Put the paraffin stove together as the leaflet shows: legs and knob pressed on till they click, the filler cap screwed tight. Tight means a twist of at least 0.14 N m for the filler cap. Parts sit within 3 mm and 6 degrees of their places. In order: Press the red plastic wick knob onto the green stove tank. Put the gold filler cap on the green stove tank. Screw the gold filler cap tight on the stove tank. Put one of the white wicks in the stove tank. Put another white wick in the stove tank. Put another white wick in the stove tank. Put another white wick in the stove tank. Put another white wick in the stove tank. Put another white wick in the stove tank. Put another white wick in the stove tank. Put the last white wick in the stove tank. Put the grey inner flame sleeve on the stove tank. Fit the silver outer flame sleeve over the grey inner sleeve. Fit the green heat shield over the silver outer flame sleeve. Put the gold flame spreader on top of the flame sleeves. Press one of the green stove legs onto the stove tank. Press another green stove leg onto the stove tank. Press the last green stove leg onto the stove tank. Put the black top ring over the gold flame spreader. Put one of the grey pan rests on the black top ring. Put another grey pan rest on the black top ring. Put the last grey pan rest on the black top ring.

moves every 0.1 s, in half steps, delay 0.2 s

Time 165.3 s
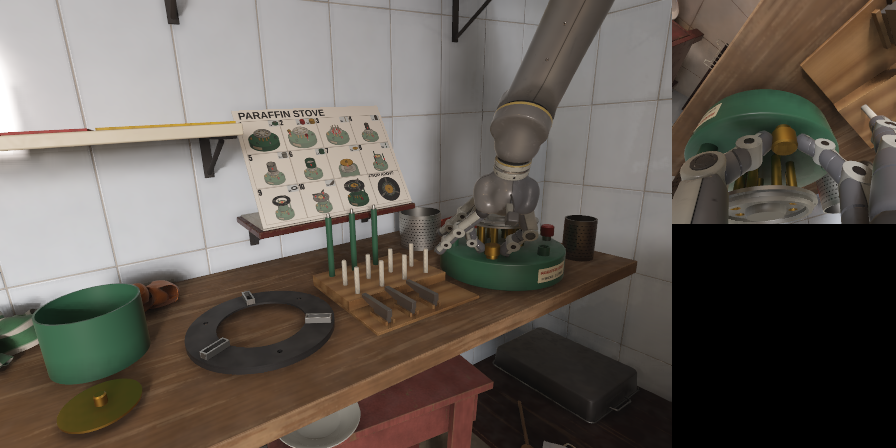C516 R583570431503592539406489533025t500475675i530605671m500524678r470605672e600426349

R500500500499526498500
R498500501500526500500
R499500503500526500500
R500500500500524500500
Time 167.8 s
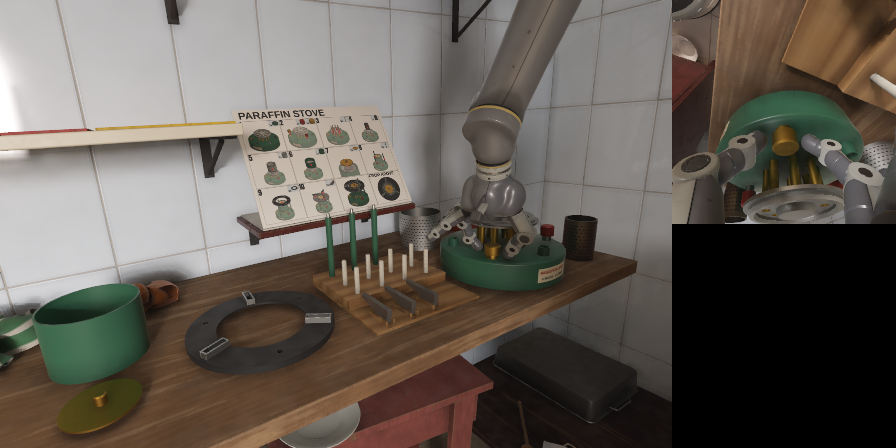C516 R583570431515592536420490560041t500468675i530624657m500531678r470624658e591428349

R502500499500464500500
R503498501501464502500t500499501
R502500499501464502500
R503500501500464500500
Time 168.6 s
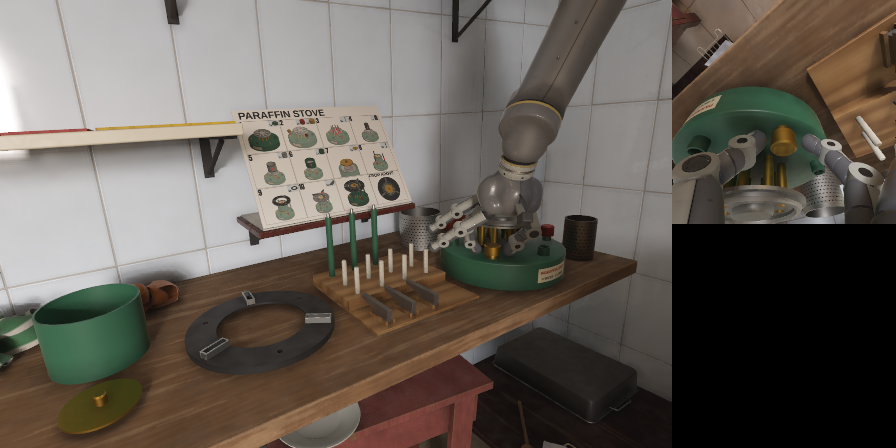C516 R583570430496592539401490512041t500467676i530625657m500531678r470624657e605425351

R503500501500468500500
R502500499500482500500
hold
hold
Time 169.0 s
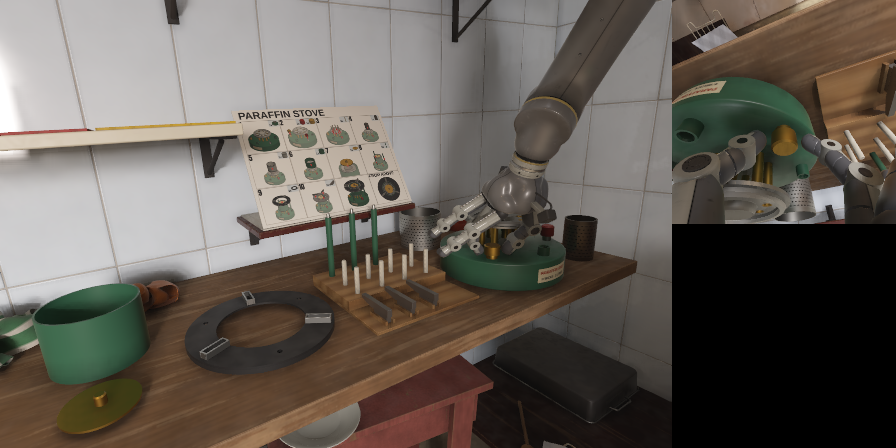C516 R584570431486592536401490486042t500467676i530625657m500531678r470624657e621426354

hold
Rt500506500m500495500
Rm500489500
Rt500506500m500494500
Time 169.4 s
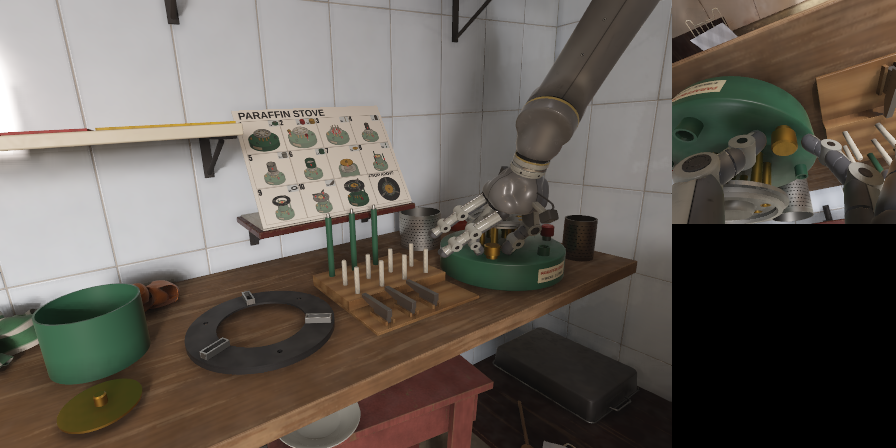C516 R584570431486592536401490486040t500467676i530625657m500531678r470624657e621426354

Rt500506500m500495500
Rt500503500m500498500
Rt500504498i500498502m500492497r500499501
Rt500509496i500493506m500483494r500494505
Rt500513495m500476491r500493506
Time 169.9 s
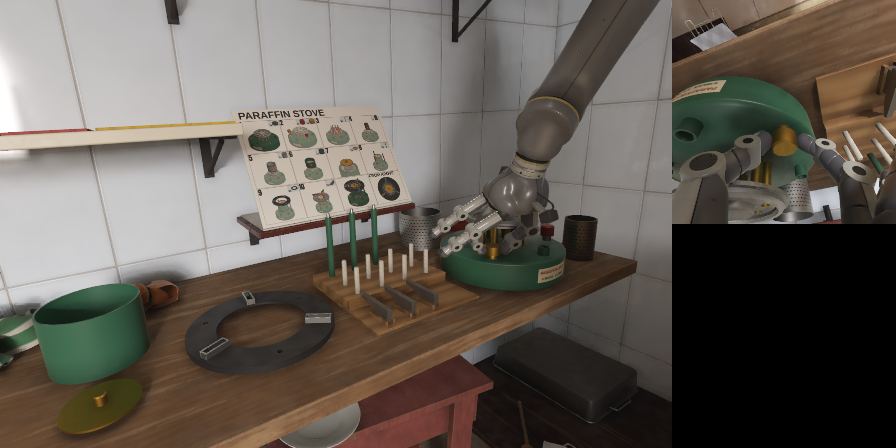C516 R584570431486592536401490486028t500474676i530625657m500525679r470624657e621426354

R500498500500502500500i500492506r500492506
R500498500500512500500t500513496i500492506r500492506
R500498500500522500500i500492506r500492506
R500498500500524500500i500492505r500492505
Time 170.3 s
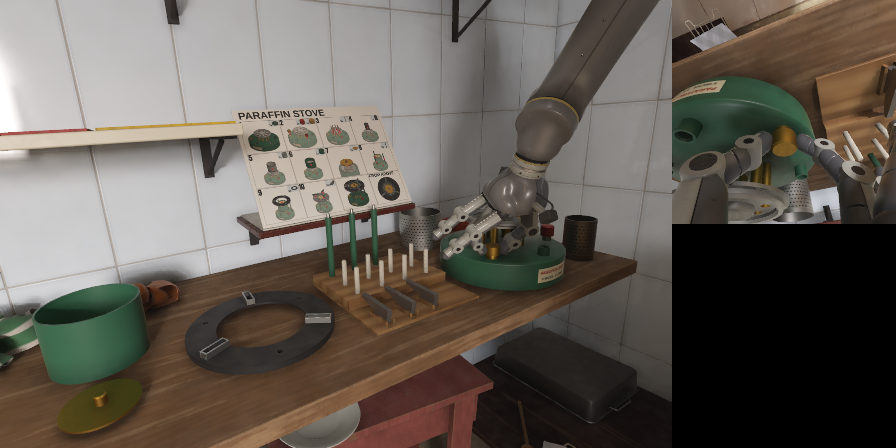C516 R583570431486592536401490487025t500475675i530618662m500523678r470618662e620426354

R500498500500526500500i500492505r500492505
R500498500500526500500i500492505r500492505
R500498500500524500500i500492505r500492505
R501498502500518500500i500492505r500492505
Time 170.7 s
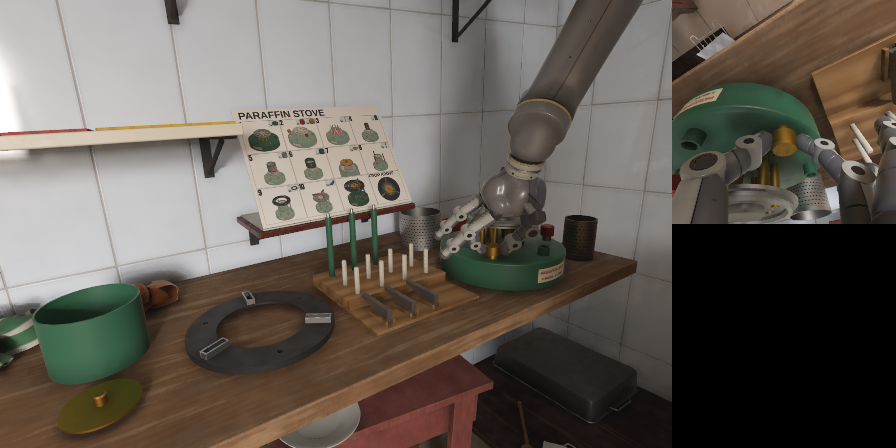C516 R583570431493592538401490507025t500475675i530607670m500523678r470607669e609425352

R501498502500512500500i500493503r500492504
R501498502500510500500
R501498502500510500500
R501498502500510500500i500498501r500497501
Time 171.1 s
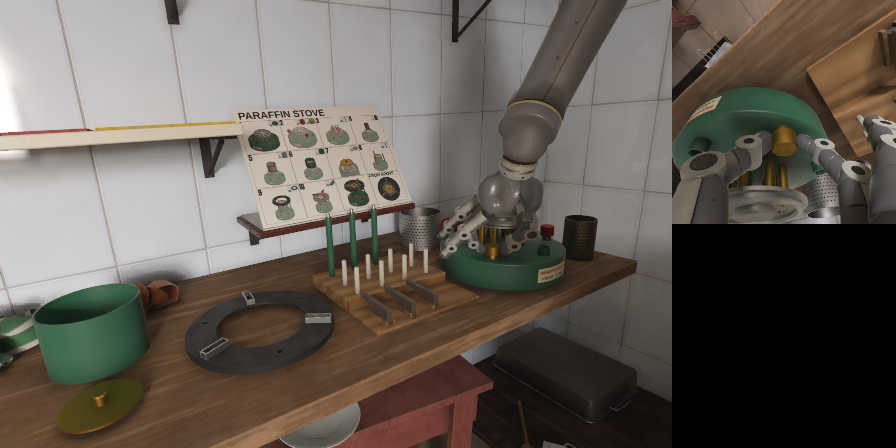C516 R583570431497592539402490518025t500475675i530598675m500523678r470598675e605425351

R500500500500496500500
hold
hold
hold
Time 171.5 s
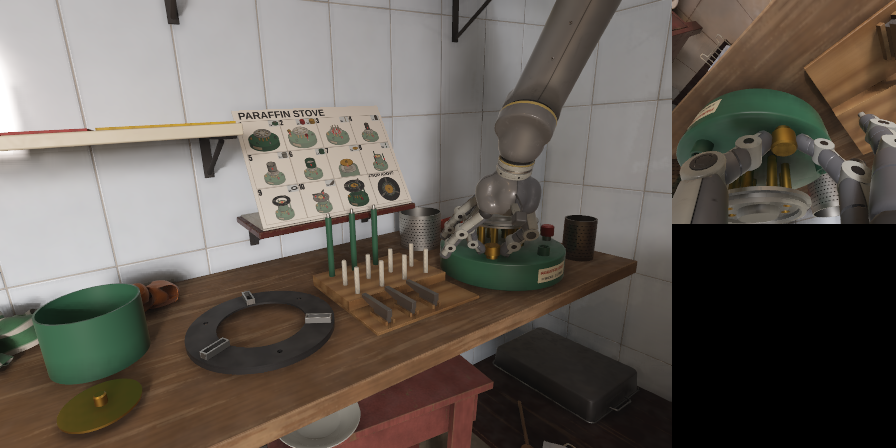C516 R583570431499592539403490520025t500475676i530596676m500523678r470595676e604425351

hold
R500500500500504500500
R500500500500508500500
R500500500500508500500
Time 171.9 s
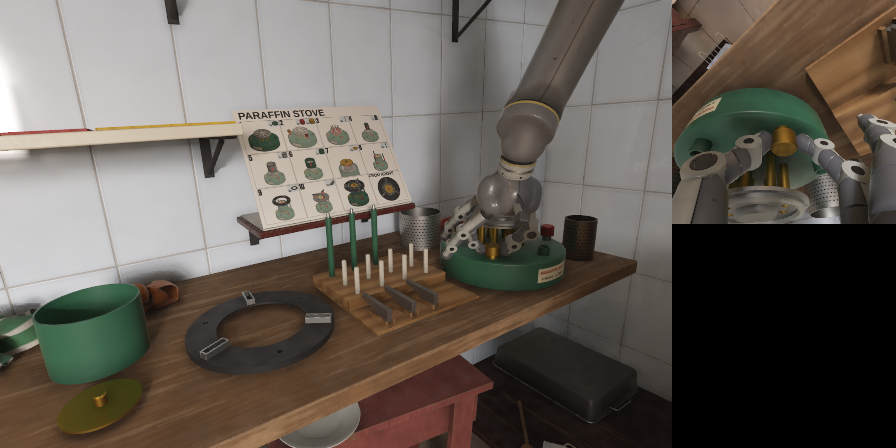C516 R583570431498592539402490519025t500475676i530595676m500523678r470594676e604425351

R500498500501508502500
R500500500501508502500
R500500500500508500500
hold
